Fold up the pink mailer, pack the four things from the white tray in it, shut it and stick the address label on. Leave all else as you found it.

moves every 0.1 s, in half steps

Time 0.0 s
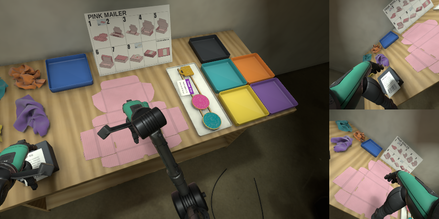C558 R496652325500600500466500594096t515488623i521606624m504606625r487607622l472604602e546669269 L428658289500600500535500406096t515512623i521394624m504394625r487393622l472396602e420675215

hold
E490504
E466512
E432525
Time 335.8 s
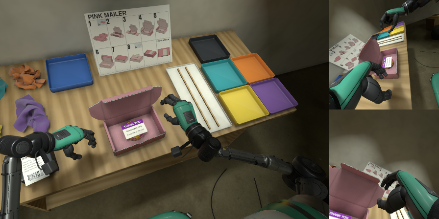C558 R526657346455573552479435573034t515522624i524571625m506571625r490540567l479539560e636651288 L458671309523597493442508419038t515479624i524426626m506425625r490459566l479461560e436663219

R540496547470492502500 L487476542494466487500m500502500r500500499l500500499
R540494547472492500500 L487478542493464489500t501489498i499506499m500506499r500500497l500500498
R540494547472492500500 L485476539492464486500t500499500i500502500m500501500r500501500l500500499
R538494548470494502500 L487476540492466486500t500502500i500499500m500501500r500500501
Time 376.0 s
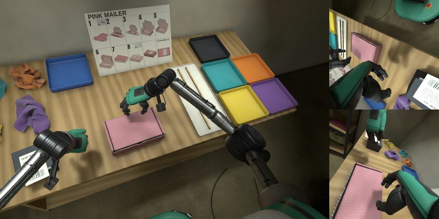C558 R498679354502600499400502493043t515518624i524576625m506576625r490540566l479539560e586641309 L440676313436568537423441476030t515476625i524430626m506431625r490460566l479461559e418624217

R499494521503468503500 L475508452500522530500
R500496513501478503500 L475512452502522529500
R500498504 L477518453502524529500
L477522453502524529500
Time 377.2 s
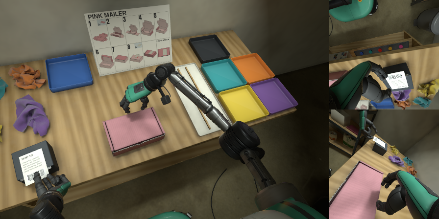C558 R497678356500600500403500477043t515518624i524576625m506576625r490540566l479539560e581638310 L425686286435523572468405501031t515476625i524430626m506430625r490460566l479461560e418620184

L486526469502524529500
L488528474502522529500
L487530476502522529500
L487534484502520524500
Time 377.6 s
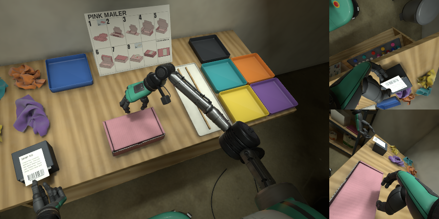C558 R497678356500600500403500477043t515518624i524576625m506576625r490540566l479539560e581639310 L423691281444509582488401504031t515476625i524430626m506430625r490460566l479461560e419619180

L486536491501516520500
L491524497500510511500
L496510499
hold
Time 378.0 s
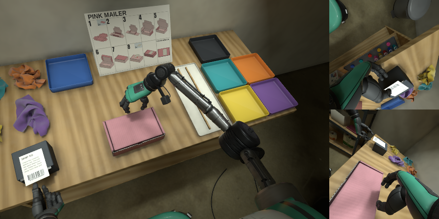C558 R497678357500600500403500477043t515518624i524576625m506576625r490540566l479539560e581639310 L421696280450504587498400504031t515476625i524430626m506430625r490460566l479461560e419620180

hold
L499496508501500503500
L498494516503500503500
L495494519506500502500
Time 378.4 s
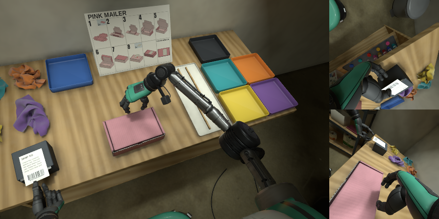C558 R497678356500600500403500477043t515518624i524576625m506576625r490540566l479539560e581638310 L420695282450503587499400502031t515476625i524430626m506430625r490460566l479461560e419620181

L494496517504500501500
L492496516
L492498516
L491498518
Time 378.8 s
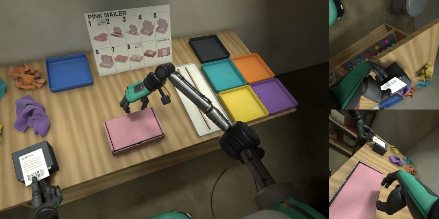C558 R497678356500600500403500477043t515518624i524576625m506576625r490540566l479539560e581638310 L419695286450501587500400501031t515476625i524430626m506430625r490460566l479461560e419621183

L492498516
L494498511
hold
hold
hold
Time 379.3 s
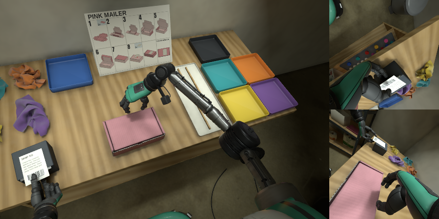C558 R497678356500600500403500477043t515518624i524576625m506576625r490540566l479539560e581638310 L418694287450501587500400501031t515476625i524430626m506430625r490460566l479461560e418622184

hold
hold
L500502500
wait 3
L501496498t500494499i500507499m500505500
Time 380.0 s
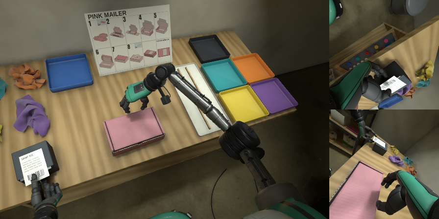C558 R497678356500600500403500477043t515518624i524576625m506576625r490540566l479539560e581638310 L418695288450501587500400501031t515476625i524430626m506430625r490460566l479461560e418622184

L501494498
L501494498t500494500i500506500m500505500
Li500504500m500505500
Lt500497500i500504500m500505500
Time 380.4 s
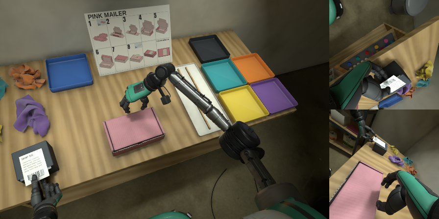C558 R497678356500600500403500477043t515518624i524576625m506576625r490540566l479539560e581638310 L418694287450501587499400501018t515470624i524437626m506436625r490460566l479461560e418622184

Lt500496500i500505500m500505500
Lt499496500i500505500m500505500
Lt499496500i500505500m500505500
Lt500496500i500505500m500505500
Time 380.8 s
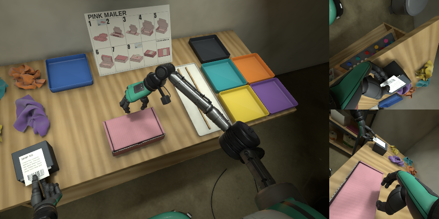C558 R497678357500600500403500477043t515518624i524576625m506576625r490540566l479539560e581638310 L418694287450501587500400501007t515466624i524443625m506443625r490460566l479461560e418622184

Lt500495500i500505500m500505500
Lt500495500i500505500m500505500
Lt500495500
L500498500t500498499m500501499
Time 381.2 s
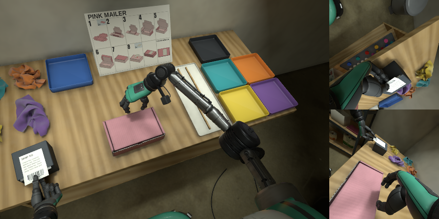C558 R497678356500600500403500477043t515518624i524576625m506576625r490540566l479539560e581638310 L418694287450501587499400501000t515462625i524448626m506448626r490460566l479461560e418622184

L497492501494500498500t501491497i499504498m500503498r500500499l500500499
L497484501488500493500t502484494i498508497m500507496r500500497l500500497
L497480501484500490500t502480491i497510495m499509495l501500497
L499480502483500489500t502481492r500500497
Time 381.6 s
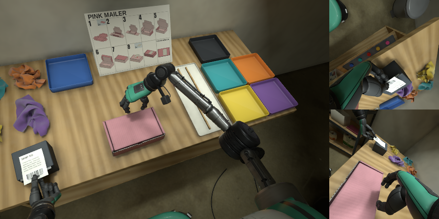C558 R497678357500600500403500477043t515518624i524576625m506576625r490540566l479539560e581638310 L418692287451509586496400508000t515459624i524449626m507449625r490460563l479461557e419620182

L499482504484500492500i497510495m499509495r500500497l501499498
L499480504486500493500i497510496l500500498
L496478505486500493500r500500497l500500498
L498476506486500491500r500500497l500500498
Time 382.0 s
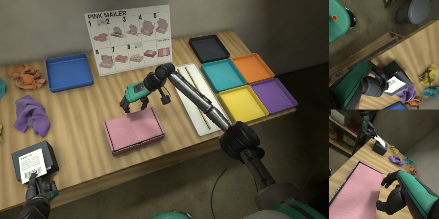C558 R497678356500600500403500477043t515518624i524576625m506576625r490540566l479539560e581638310 L417689288452522585490402519000t515459624i523449625m507449625r491460560l479460555e419619182

L498478506488500493500
L498480506489500494500r500499498l500499498
L498480506491500495500
L498480506491500495500
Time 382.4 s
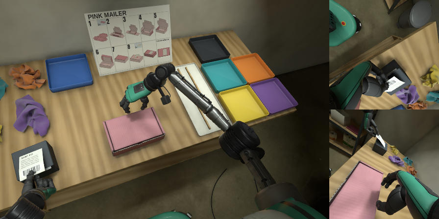C558 R497678356500600500403500477043t515518624i524576625m506576625r490540566l479539560e581638310 L417685289453531583485405527000t515459624i523449625m507449625r491459557l479459552e418618182

L496478505491500495500r499499499l500499499
L496480505491500495500
L497486503
Lt503482493r500498499
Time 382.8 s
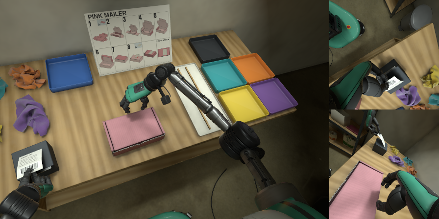C558 R497678357500600500403500477043t515518624i524576625m506576625r490540566l479539560e581638310 L416681290454537581482407532000t515459624i523449625m507449625r490459557l478458551e418618183

hold
hold
L506476502
L512454502
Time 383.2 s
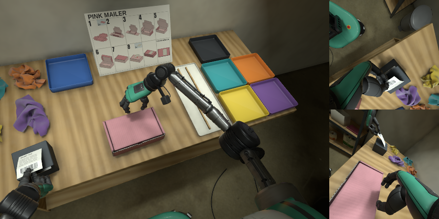C558 R497678356500600500403500477043t515518624i524576625m506576625r490540566l479539560e581639310 L417680290454537581482407532000t515459624i523449625m507449625r490457556l478458551e418618183

L528456510
L544476520
L554490528500502500500
L555494529
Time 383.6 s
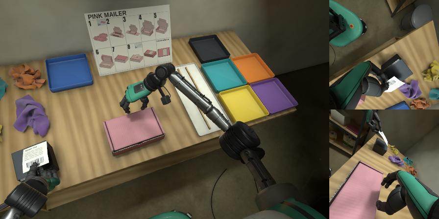C558 R497678356500600500403500477043t515518624i524576625m506576625r490540566l479539560e581638310 L424674293455537581482407532000t515459624i523449625m507449625r490457556l478458551e417619188

L557494530500504500500e492510550
L560494528
L558494528
L559498526500502500500
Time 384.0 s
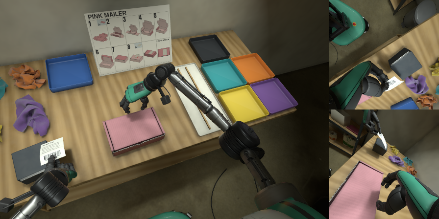C558 R497678356500600500403500477043t515518624i524576625m506576625r490540566l479539560e581639310 L436673299456537582483407532000t515459624i523449625m507449625r490457556l478458551e416621199

L557500525
L559502526500504500500
L559502524
L559502524
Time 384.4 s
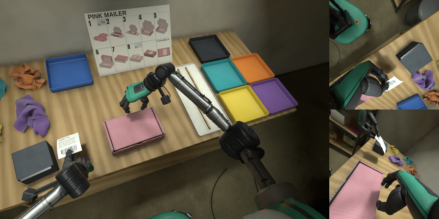C558 R497678357500600500403500477043t515518624i524576625m506576625r490540566l479539560e581639310 L448673305458537583483407533000t515459624i523449625m507449625r490457556l478458551e417624211

L559502524500502500500
L559502524e515508563
L559502524500502500500
L559500524500502500500
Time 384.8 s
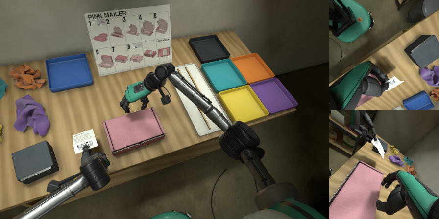C558 R497678357500600500403500477043t515518624i524576625m506576625r490540566l479539560e581639310 L460673310458536583484407533000t515459624i523449625m507449625r490457556l478458551e420627224

L560502522
L560502522500502500500
L559502524500504500500
L559500524
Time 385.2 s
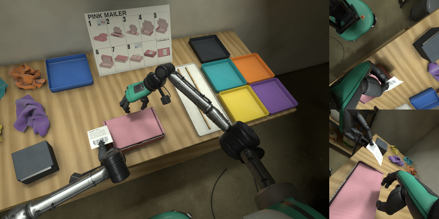C558 R497678357500600500403500477043t515518624i524576625m506576625r490540566l479539560e581639310 L472674315460537584484407533000t515459624i523449625m507449625r490457556l478458551e425629236

L560500522
L562502523500502500500
L561502525
L561502525501504498500
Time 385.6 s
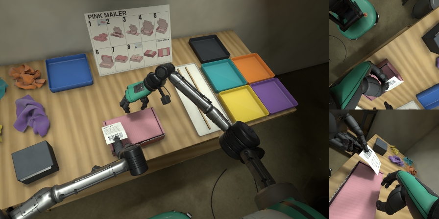C558 R497678357500600500403500477043t515518624i524576625m506576625r490540566l479539560e581639310 L485674320461537584485407534000t515459624i523449625m507449625r490457556l478458551e433632247

L559502524
L558502521
L558500521500502500500i499510496m498510495
L560500522
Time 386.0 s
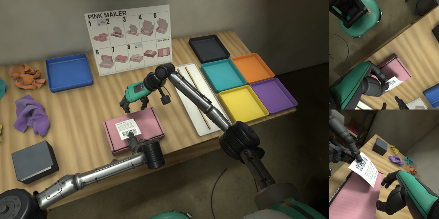C558 R497678357500600500403500477043t515518624i524576625m506576625r490540566l479539560e581639310 L497675325462537585485407534000t515459624i523449625m506449625r490457556l478458551e442633256

L559500524
L556502523502502501500i497507497m500509495
L536502513
L514500503500502500500
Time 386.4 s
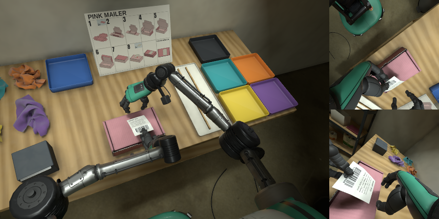C558 R498678357500600500403500477043t515518624i524576625m506576625r490540566l479539560e581639310 L508675329463536585486407533000t515459624i524449626m506449625r490457556l478458551e451634263

hold
Li497509496
hold
hold
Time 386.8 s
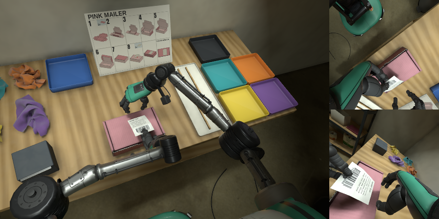C558 R497678356500600500403500477043t515518624i524576625m506576625r490540566l479539560e581639310 L508675329463537585486407534000t515459624i523449625m506449625r490457556l478458551e451634262

L497508509
L494514517e502496501
L492518523
L492518521
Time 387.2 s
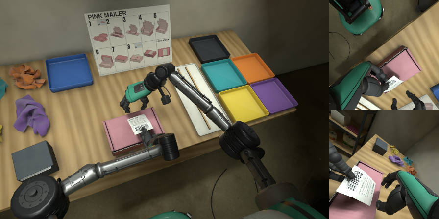C558 R497678357500600500403500477043t515518624i524576625m506576625r490540566l479539560e581638310 L507677332463537585486407534000t515459624i523449625m506449625r490457556l478458551e452633263

L493520519500502500500
L493520519
R500498500 L494520517
L494520515
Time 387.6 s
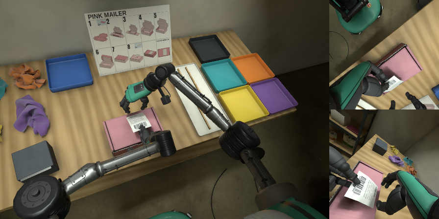C558 R497678357500600500403500477043t515518624i524576625m506576625r490540566l479539560e581638309 L505682336464537586486407534000t516459624i523449625m506449625r490457556l478458551e452635263

L497516509
L498512506
L499510502t501482492i498510496
L500508500
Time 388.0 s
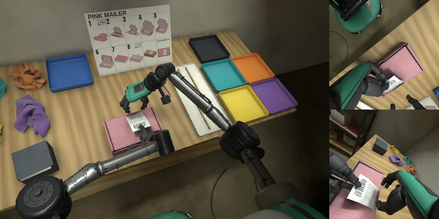C558 R497678357500600500403500477043t515518624i524576625m506576625r490540566l479539560e581638310 L505685338464537586486407534000t515459624i523449625m506449625r490457556l478458551e453636263

L501508498496500499500
L501506496494500498500
L502506494493500495500t501482493i498509497
L502506494493500495500
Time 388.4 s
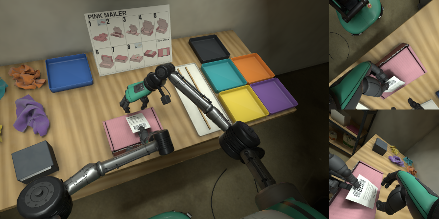C558 R497678357500600500403500477043t515518624i524576625m506576625r490540566l479539560e581638310 L505687337464540585485408537000t515459624i524449626m506449625r490457556l478458551e453637262

L501504496491500497500
L501504496489500496500
L501504496487500495500
L501504498487500495500
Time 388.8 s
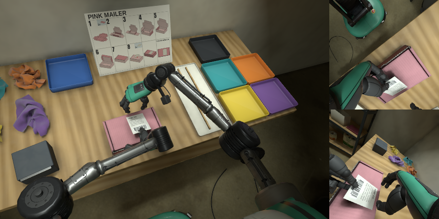C558 R497678357500600500403500477043t515518624i524576625m506576625r490540566l479539560e581638310 L505688336466547581482412544000t515459624i525449626m506449625r490457556l478458551e453637263

L499500502487500495500
L498500506488500493500
L499500504491500495500
hold
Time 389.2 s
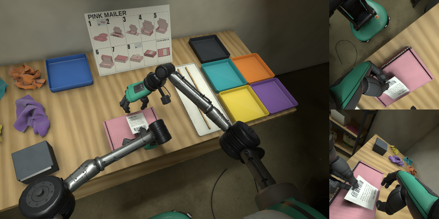C558 R497678357500600500403500477043t515518624i524576625m506576625r490540566l479539560e581638310 L505688337468555577478417551000t515459624i525449626m506449625r490457556l478458551e454637263

hold
hold
R501516498500494500500
R501532498500488500500
R501544496500484500500
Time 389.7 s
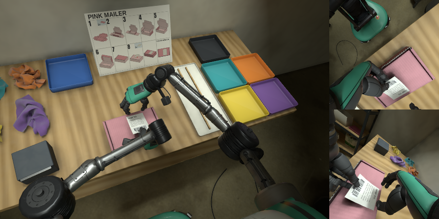C558 R498681356500600500404500473043t515518624i524576625m506576625r490540566l479539560e579639309 L505689336468555577478417551000t515459624i525449626m506449625r490457556l478458551e454637263

R501542496500484500500
R501542496500484500500
R501538496500484500500
R501528498
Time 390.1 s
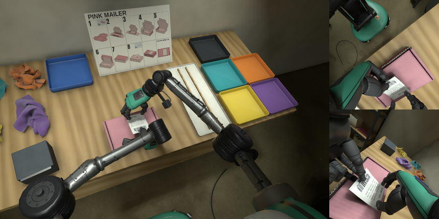C558 R498690356500600500407500463043t515518624i524576625m506576625r490540566l479539560e575640308 L505689337468555577478417551000t515459624i525449626m506449625r490457556l478458551e454637263

R498516499
R500510500
R501510498
R501510498
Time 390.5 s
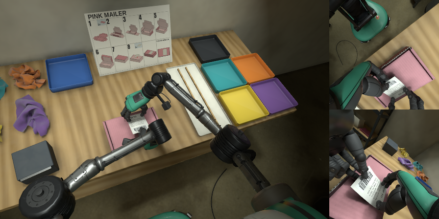C558 R498693356500600499408500461043t515518624i524576625m506576625r490540566l479539560e574641307 L505689337468555577478417551000t515459624i525449626m506449625r490457556l478458551e454637263

R500508500
R499508502
R500508500
hold
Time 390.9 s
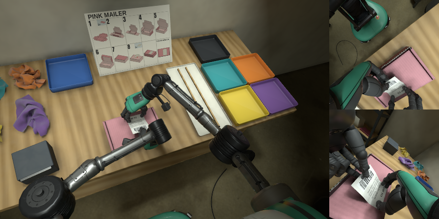C558 R498695356500600500408500461043t515517624i524576625m506575625r490540566l479539560e573641307 L505689337468555577478417551000t515459624i525449626m506449625r490457556l478458551e454637263

Lt502482493m499509496
hold
Rm500501500
Rt500500501m500501501
Rm500502501
Lt502486494i497507497m499507496
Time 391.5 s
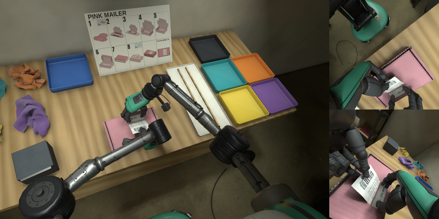C558 R498695356500600500408500461043t515518625i524576625m506576625r490540566l479539560e573641307 L505689337468555577478417551000t515460624i525450626m507449625r490457556l478458551e454637263

Lt501495499i499502499m500502499
L500498500t500501500i500499500m500499500
Lt500501500i500499500
Rt500499500 Lt500502500i500498500m500498500
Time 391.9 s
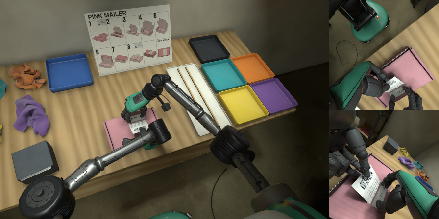C558 R498695356500600500408500461043t515518625i524576625m506576625r490540566l479539560e573641307 L505688337468555577478417551000t516462624i525448626m507448625r490457556l478458551e454637263

Lt500502500i500498500m500497500
Rt500499499 Lt500505500i501493500m500492500r500501501l500501501
Rm500502501 Lt500507500i500491500m500489500r500501502l500501504
Lt500504500i500492500m499489500r500502506l500501503
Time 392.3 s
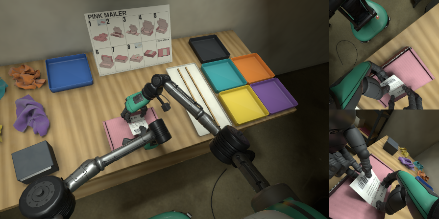C558 R498695356500600500408500461044t515517624i524576625m506576625r490540566l479539560e573641307 L505688337468555577478417551013t515467624i525439626m507439625r490458558l478460554e454637263

Li498496499r500501504l501501506
Li498499499m499496499r500503504
L500498500m500502500r500502503l501501504
Li499501499m500504500r500501503
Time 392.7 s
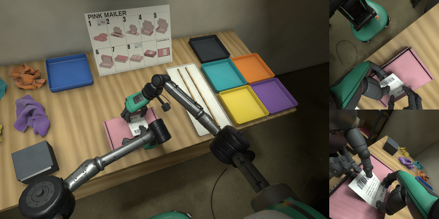C558 R498695356500600500408500461044t515517624i524576625m506576625r490540566l479539560e573641307 L505688337468555577478417551017t515468624i523436625m506435625r490461563l479461559e454637263

Rm500503501
L501496498i500502500
L503492492r500499501
L506488485m501502500r500499501
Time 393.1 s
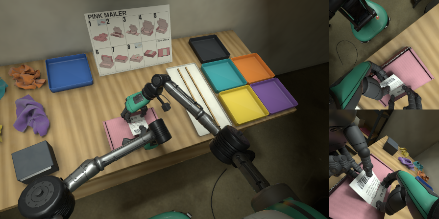C558 R498695356500600500408500461044t515517624i524576625m506576625r490540566l479539560e573641307 L505687336468555577478417551015t515468624i523438625m506438625r490460565l479461559e454636263

Rm500503501 L509488482r500499501
L506488483m500501500
L506488485
L506486485m500499500
